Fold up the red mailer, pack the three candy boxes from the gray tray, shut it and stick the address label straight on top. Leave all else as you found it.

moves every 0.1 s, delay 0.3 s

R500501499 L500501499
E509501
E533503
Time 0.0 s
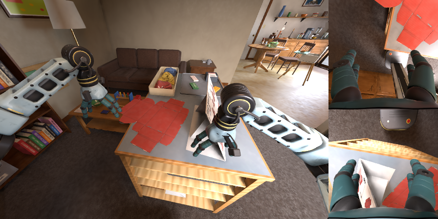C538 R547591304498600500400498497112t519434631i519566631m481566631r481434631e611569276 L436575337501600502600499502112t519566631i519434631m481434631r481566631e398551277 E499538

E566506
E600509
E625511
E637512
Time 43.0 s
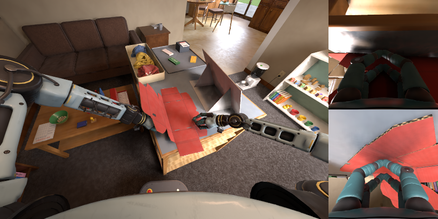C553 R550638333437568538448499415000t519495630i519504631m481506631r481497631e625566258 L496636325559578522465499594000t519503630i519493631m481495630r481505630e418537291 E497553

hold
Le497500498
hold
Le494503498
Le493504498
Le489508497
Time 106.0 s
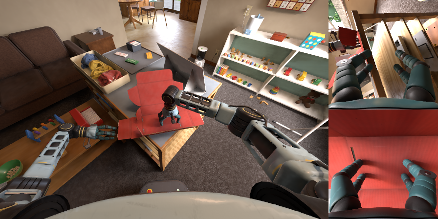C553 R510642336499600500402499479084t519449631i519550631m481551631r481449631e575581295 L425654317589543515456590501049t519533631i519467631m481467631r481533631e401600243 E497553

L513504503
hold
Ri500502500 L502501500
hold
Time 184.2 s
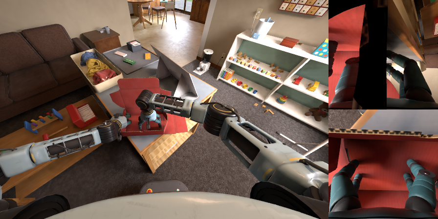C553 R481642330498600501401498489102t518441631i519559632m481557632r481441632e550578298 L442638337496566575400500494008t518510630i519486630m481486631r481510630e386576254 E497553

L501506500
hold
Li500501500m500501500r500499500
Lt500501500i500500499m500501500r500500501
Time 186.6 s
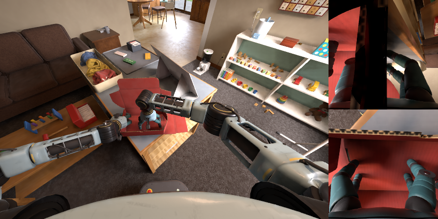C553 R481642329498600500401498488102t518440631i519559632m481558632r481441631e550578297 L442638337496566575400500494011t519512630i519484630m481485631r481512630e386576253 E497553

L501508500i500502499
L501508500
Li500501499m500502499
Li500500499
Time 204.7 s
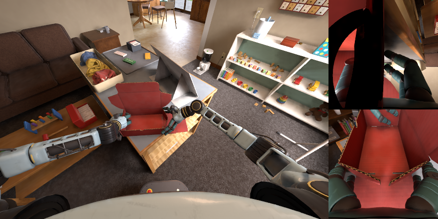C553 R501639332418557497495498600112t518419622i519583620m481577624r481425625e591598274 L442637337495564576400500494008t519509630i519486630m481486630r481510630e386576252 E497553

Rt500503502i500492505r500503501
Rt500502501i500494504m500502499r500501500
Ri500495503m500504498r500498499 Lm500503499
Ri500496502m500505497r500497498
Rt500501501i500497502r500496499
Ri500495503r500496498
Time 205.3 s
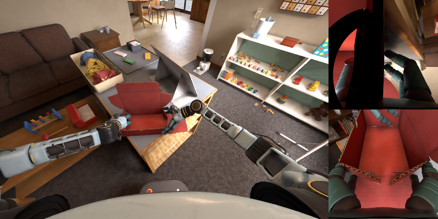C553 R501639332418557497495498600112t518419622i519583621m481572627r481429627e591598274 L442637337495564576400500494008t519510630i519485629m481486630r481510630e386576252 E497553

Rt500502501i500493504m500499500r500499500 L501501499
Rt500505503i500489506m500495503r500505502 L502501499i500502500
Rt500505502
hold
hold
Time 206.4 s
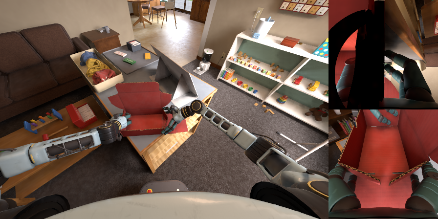C553 R501639332418557497495498600112t518419622i519582621m481573627r481429627e592598274 L442637337495564576400500494008t519510630i519486630m481487630r481510630e386576252 E497553

Rt501503502i500493504m500498501r500501500 Li500501499
Ri500492504
Lt500498500
Ri500492505m500498501r500501501 Lm500501500r500497500
Rt500504502m500498501r500502501 Lt500499500i500499500m500501500r500498500
Ri500492505m500498501 Lm500500499r500498499
Lm500500499
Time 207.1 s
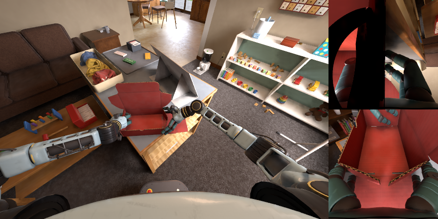C553 R501639332418557497495498600112t519419621i519582621m481575625r481427626e592598274 L442637337496564576400500494008t519510630i519486629m481487630r481510630e386576252 E497553

Rt500502502m500501500r500500499 Lt500499499
Ri500493503m500501499r500501500 Li500501500m500501500
Rt500502501i500493504m500502499r500498499
Rt500504502i500491505m500498501r500501501
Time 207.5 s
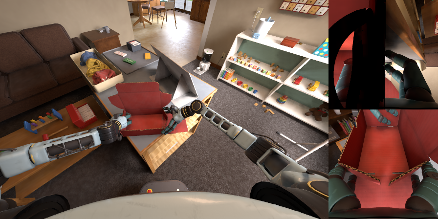C553 R501639332418557497496498600112t519419622i519582621m481573626r481428627e592598274 L442637337495564577400500494009t519510630i519484630m481486630r481510630e386576252 E497553

Rt500505502i500490505m500497501r500502501 Lm500501500
Li500502500
Rt500504502i500491505m500498501r500504502
Rr500504502
Rt500503502i500493504m500501500r500503501 Lt500500499
Rt500502502i500495503m500503499r500499500 Lr500499499
Ri500496502m500504498r500498499 L501502500i500502499
Rt500502501i500497502m500505498r500497499 L500504500t500499500
Rm500503498r500498499
Rt500504502i500492504m500498500r500501500 Lt500502501i500501500r500499500
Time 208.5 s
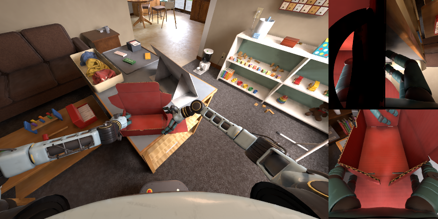C553 R501639332418557497496498600112t518419621i519582621m481572627r481429627e592598274 L442637337496564577400500494010t519510629i519484630m481486630r481510630e386576252 E497553

Rt500503502i500492504m500498500r500501500 Lt500499500i500505499m500506498r500495499
Ri500493504m500499500 Lt500498499i500507498m500508498r500493498
Ri500493504 Lt500503501i500501501m500500501r500504501
Ri500492505m500499501 Lt500504502i500499502m500498502r500506502
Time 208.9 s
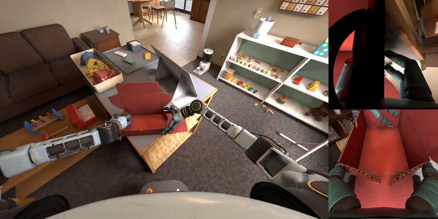C553 R501639332418557497495498600112t518419622i519583621m481575625r481427626e591598274 L442638337496564576400500494009t519510630i519485630m481486630r481510630e386576253 E497553

Rt500504502i500491505m500498501r500502501 L500502500501498501500t500507501i500497502m500496501r500509501
L500499501501497503500t500504501i500497502m500496501r500505501
Rt500503502r500501501 L500498502501495504500t500502500i500498501m500498500r500502500
Ri500492505r500502502 L500497502502493505500i500499500
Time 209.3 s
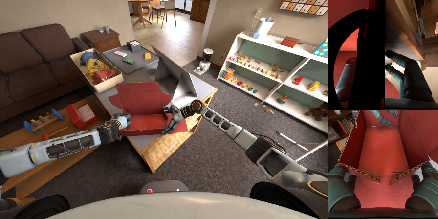C553 R501639332418557497496498600112t518419622i519582621m481574625r481428627e591598274 L442638337496565576400500495010t519513631i519486631m481486631r481512631e386576253 E497553

Ri500493504m500501500r500502501 L500497501501492506500
Ri500494504 L501498499501492506500i500502499
Rt500502501i500495503m500503499r500499499 L502499499501493505500
Rt500502501i500495503r500496498 Li500503499
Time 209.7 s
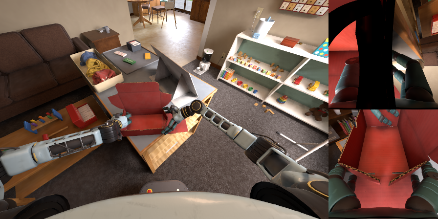C553 R501639332418557497496498600112t518419622i519582621m481572626r481429627e591598274 L442637337491565576400497491018t519516631i519482632m481483631r481517631e387577254 E497553

Rt500502501 Li500503499r500499500
Ri500497501m500502499
Rr500498499 Lt500499500i500503499
Rt500501501i500498501r500498499 L500501499i500504499
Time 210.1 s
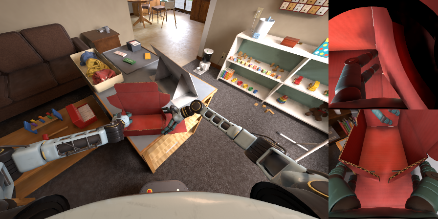C553 R501639332418557497495498600112t518420622i519580622m481575625r481429627e591598273 L442636337482563575402491483019t519517631i519482632m481483631r481517631e390580256 E497553

Rm500501499 Li500504498r500498499
hold
Rm500501500 Lr500497499
Rm500501500
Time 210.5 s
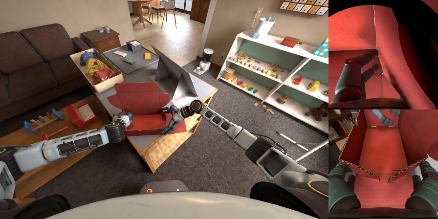C553 R501639332418557497495498600112t518420622i519580622m481576625r481426626e591598274 L442636337481563575402491483018t519517631i519483632m481483631r481517632e390580257 E497553

Ri500499501r500499500 L500500498t500499499i500503499
hold
hold
L500500498
Lt500499500i500504500
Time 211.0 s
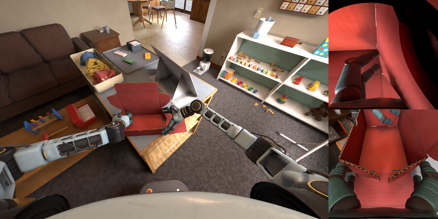C553 R501639332418557497495498600112t518420623i519580622m481577624r481424625e591598274 L442636337481563575402491483016t519516631i519484631m481483631r481516631e390580257 E497553

hold
hold
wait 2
Lm500502500
L499501499t500501500i500501500m500506500r500499500
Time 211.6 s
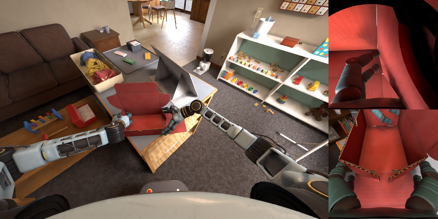C553 R501639332418557497495498600112t518420623i519580622m481578624r481424625e591598274 L442636337481563575402491483015t519516631i519485631m481483631r481516631e390580256 E497553

L498502500
Lm500506500
Lm500506499
Lm500506499r500500499
Lt500499500i500504499m500503499r500497499
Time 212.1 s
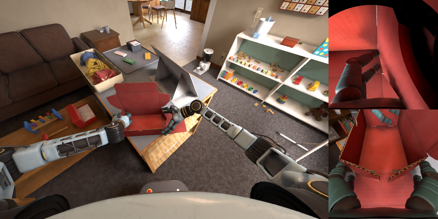C553 R501639332418557497495498600112t518420623i519580622m481578624r481424625e591598274 L441636337481563575402491483016t519517631i519484632m481487631r481517631e389580256 E497553

Lt500496499i500508497m500507497r500492497
hold
hold
Li500502499
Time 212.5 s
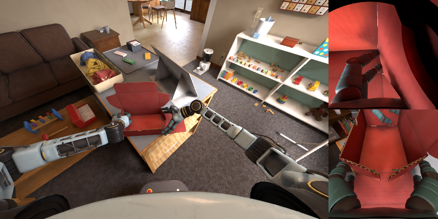C553 R501639332418557497495498600112t518421623i519580622m481578624r481424625e591598274 L441636337481563575402491483016t519517631i519485632m481491631r481517631e389580256 E497553

hold
Lt500498499m500506497
hold
hold
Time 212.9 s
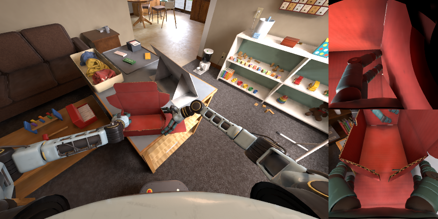C553 R501639332418557497495498600112t518421623i519580622m481578624r481424625e591598274 L441637337481563575402491483009t519515630i519490630m481492631r481515630e389580256 E497553

R498501499
R496500499i500501500
R496500499t500498498i500502498m500502498r500498498 Li500500501
R497500499t500495497i500504497m500505497r500495497
Ri500504497r500495496
Rm500504498 Li500503499m500505498
hold
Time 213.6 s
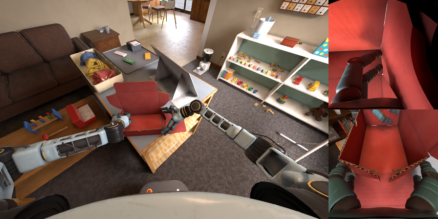C553 R500639332418557497495498600112t518419622i519582621m481578624r481424625e591598274 L441637337481563575402491483009t519515630i519490630m481492630r481515630e389579256 E497553

Ri500503499
Ri500502499 Lr500495499
Ri500500501m500501499 Li500501499
Rt500502502i500494504m500497502r500505504
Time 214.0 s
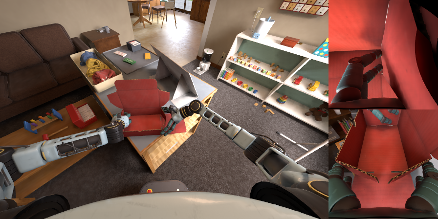C553 R499639332418557497495498600112t518415620i519584620m481583621r481419622e591598274 L441637337481563575402491483008t519515630i519491630m481492630r481515630e389580256 E497553

Rt500505503i500489506m500492504r500508504
R501501501t500505503m500492505r500510505 L502500501
R501501504t500504502i500495503m500496502r500505502 L503500503
R502501506t500505503i500495503m500496502r500505503 L505501505
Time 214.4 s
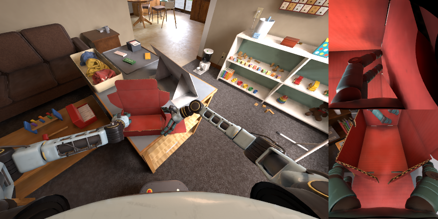C553 R499639332418557497495498600112t518415620i519584620m481582621r481421623e591598274 L441637337481563575402491483008t519515630i519491630m481492630r481514631e389580256 E497553

R502501507m500496501 L505501507
R502501507t500504502i500496502m500499500r500501501 L505501507
R501501506t500503501i500497501m500502499r500498499 L505500506r500494498
R500501505t500502501i500498501r500497499 L504500504
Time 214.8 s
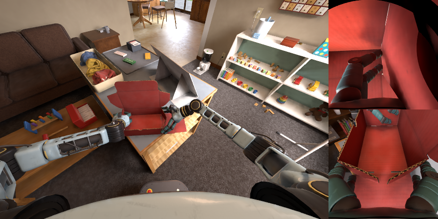C553 R500639333418557497495498600112t518418621i519581622m481575625r481429627e590598274 L442637338481563575402491483008t519515630i519491629m481492630r481515631e390580257 E497553

Ri500499500m500504498r500496498
Rt501502501
Rt501502501i500499500m500503498
R499500499r500498499
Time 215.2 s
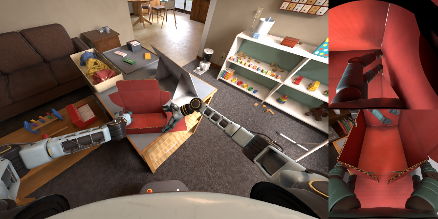C553 R501639335418557497495498600112t518418621i519581622m481576625r481428627e589598275 L443637340481563575402491482008t519515630i519491629m481493630r481515631e391581259 E497553

hold
Rt500501501m500501499 L501501499
Ri500500501 L501504499
L501506498
L501507498501500500500
L501508498502500500500
Rr500499499 L501507498503500500500
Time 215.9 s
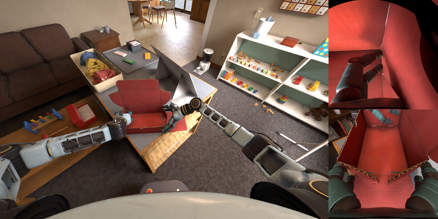C553 R501639336418557497495498600112t518417620i519581621m481579622r481424625e589597276 L443637341481563575402491482008t519515630i519491629m481493630r481515631e391581259 E497553

L501507499
L501507499
hold
Lt500497499i500501499m500503498
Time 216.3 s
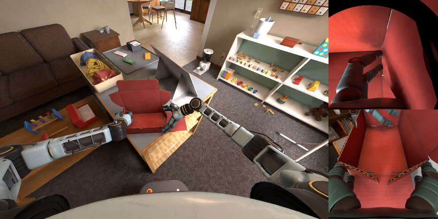C553 R500639336418557497495498600112t518417621i519583621m481579622r481424625e589598276 L443638341481562576402491482008t518515630i519491629m481493630r481515631e392582259 E497553

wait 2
L500506500t500494498i500505498m500507497r500488495
Lt500489496i500512495m500514494r500482492
Lt500488495i500513494m500515493r500480491
L500506500i500511495
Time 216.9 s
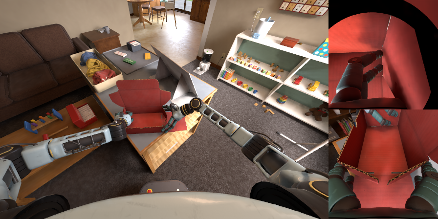C553 R500639336418557497495498600112t518417621i519583621m481579622r481424624e589598276 L443638341481562576402491483007t518516630i519492629m481493630r481515631e392582259 E497553

Li500510495
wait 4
L499504501500501500500t501492497i500506497m500509496r500485493
L499502502497502499500t501494498i500504498m500506497r500488495
L498501503494504496500t501496499i500502500m500504499r500490496
Rm500501500 L498500504491506494500t500497499i500501500m500503499r500492497
L498500503489508492500i500501500m500502500r500493498
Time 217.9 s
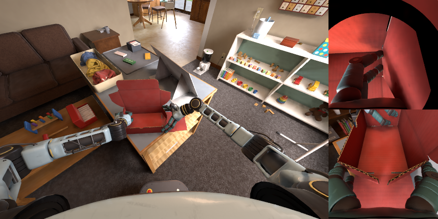C553 R500639336418557497495498600112t518417621i519583621m481579622r481424624e589598276 L443638341481563575402491483004t518514630i519494628m481494630r481514631e391581259 E497553

L497501502488509490500t500498499i500501499r500495498
L497501502488509489500i500501499m500502499
L497502501488509489500t500499500m500502499r500496499
L498502501489509488500i500501499r500497499
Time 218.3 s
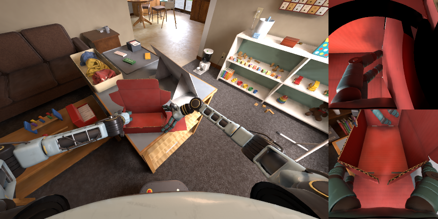C553 R500639336418557497495498600112t518418621i519583621m481580622r481424624e589598276 L442638341489570571401495489006t519514630i519492629m481493630r481514630e389578258 E497553

L498502501490510487500
L498502501491510486500r500498500
L498502502492509487500i500501500
L498502502493507488500
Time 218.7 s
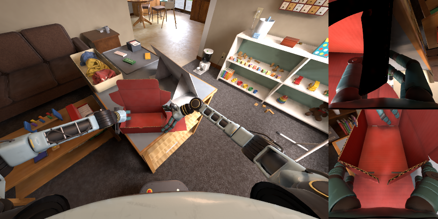C553 R500639336418557497495498600112t518418621i519583621m481581622r481424624e589598276 L442638341505579561400507499007t519514630i519491629m481491631r481513630e386573256 E497553

L499502501494506491500
L499501501
Lm500503499
Lt501500500
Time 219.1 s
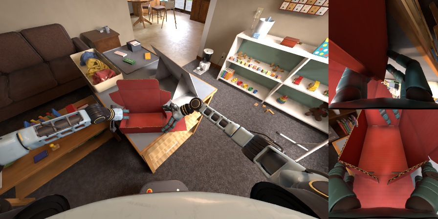C553 R500639336418557497495498600112t518418621i519583621m481581622r481424624e589598276 L442638342523582552403522508008t519514630i519490629m481491631r481514630e384570255 E497553

hold
hold
L500502499503500500500t500498499i500504498m500506498r500497499
L501502498506500500500i500505498
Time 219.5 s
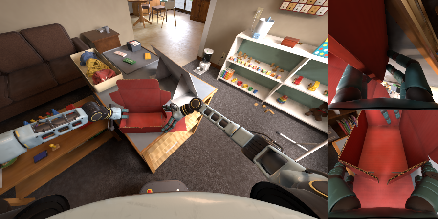C553 R500639336418557497495498600112t518418621i519583621m481581622r481424624e589598276 L442638342528583548404527511009t519515630i519490630m481490631r481513630e384569255 E497553

L501502497508500500500r500496499
L501502497509500500500m500506498
L501502497509500500500
L501502497509500500500
L501503497509500500500
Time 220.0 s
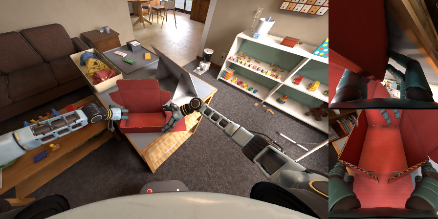C553 R500639336418557497495498600112t518418621i519583621m481581622r481424624e589598276 L442638342528580552404526512007t519514630i519491629m481491631r481514630e384569254 E497553

L501503497509500500500
L501502498507500500500
L501502498
hold
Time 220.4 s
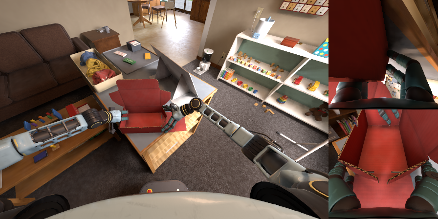C553 R500639336418557497495498600112t518418621i519583621m481581622r481424624e589598276 L442639341528575560404524514007t519514630i519491629m481491631r481514631e383570251 E497553

hold
Lt499499501i500503499
hold
hold
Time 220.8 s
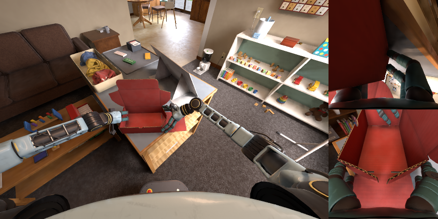C553 R500639336418557497495498600112t518418621i519582621m481581622r481424624e589598276 L442639341527572563404523514008t518515631i519491629m481492631r481515631e383571250 E497553

hold
R509499498500501500500i500499500
R519498497t500501500i500499500e516494496
R530494495501500499500t500497498i500503498m500503498r500498498 Le499497501
R534490494502497498500t500492495i500508495m500509494r500488493
R528485493505491495500i500507496m500509495r500488493
R518484492506487494500t500495497i500505497
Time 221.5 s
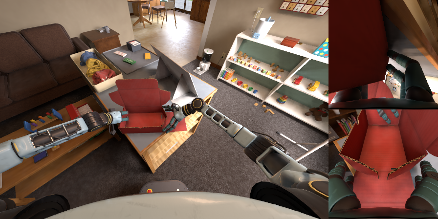C553 R504638335418557498496498600112t518419621i519581622m481581622r481423624e591597275 L442639341527572564404523515008t518515631i519491629m481492631r481515631e383571250 E497553

R508487493506489494500r500495497
Ri500501499
R501498498
R500500499500499500500
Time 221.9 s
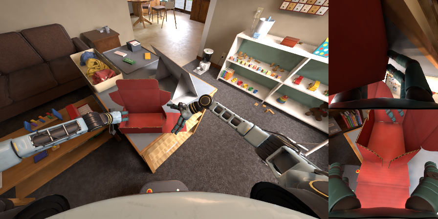C553 R512633333421562494487493599112t518411617i519589617m481589617r481413618e598593274 L442638341527572564404523515008t518515631i519491629m481492631r481515631e382570250 E497553

hold
hold
R500494496503494497500t500513508i500487508m500489507r500513508
R500488494506488494500
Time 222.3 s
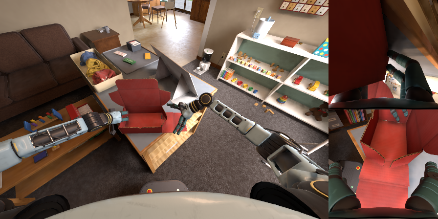C553 R513632332423563492483491598112t518410616i519589617m481590617r481410616e599592275 L442638341528572564404523515008t518515631i519491629m481492631r481515631e382570250 E497553

R499484492509484492500t500512507i500488507m500489506r500512507
R498484493509482491500t500511507i500490506m500491505r500509506
R496485494509482491500t500512507i500488507m500489507r500513508
R495485495509482491500t500511505i500489506m500488507r500512506
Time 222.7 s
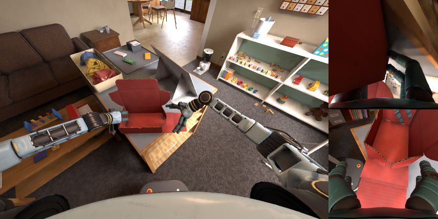C553 R513630331426566489475488596112t518421624i519579623m481582622r481420623e599591276 L442638341527572564404523515008t518515631i519491629m481492631r481515631e382570250 E497553

R492486496510482491500t500510502i500489504m500488505r500513504
R491486497510482491500t500505501i500496502m500489503r500505502
R489487498510482491500t500504500i500495500m500496501r500505500
R488487500509482490500t500502501i500497501m500497502r500503501
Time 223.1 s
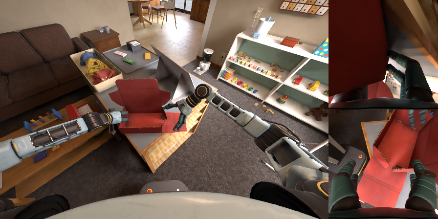C553 R512625329436575483455482587112t518435631i519567630m481570629r481433630e597587280 L442638341527572564404523515008t518515631i519491629m481492631r481515631e382570250 E497553

R486488500509482490500t500507502i500489503m500490503r500511503
R484489500509482491500t500502500i500497501m500495501r500503501
R483491500510482491500t500506501i500491502m500489502r500510502
R483491501510483491500t500510501i500485502m500485502r500515502
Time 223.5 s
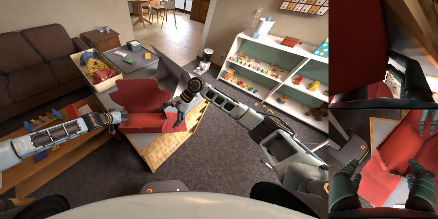C553 R508621329448583479436478574105t518440632i519561632m481562632r481439631e592584286 L442638341527572564404523515008t518515631i519491629m481492631r481515631e382570250 E497553

R482493501510483491500t500496499i500504498m500504498r500496498
R482495501510482491500r500491497
R481497501510482491500
R480499501510482491500
